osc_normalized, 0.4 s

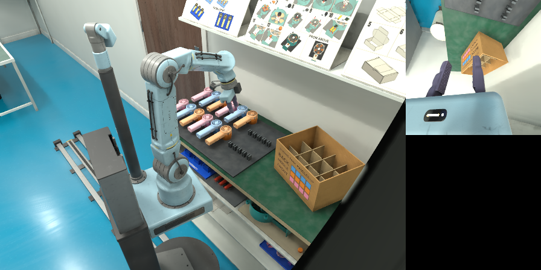R 410 78 341, 18 -19 -97, 78 63 2, 43. Base. Camera -178 -881 1085, 32 71 -63, 89 -46 -7

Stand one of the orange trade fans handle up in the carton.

[-0.269, 0.474, 0.035, -0.085, -0.142, 0.769, -0.19, 0.000, 0.000, 0.000]
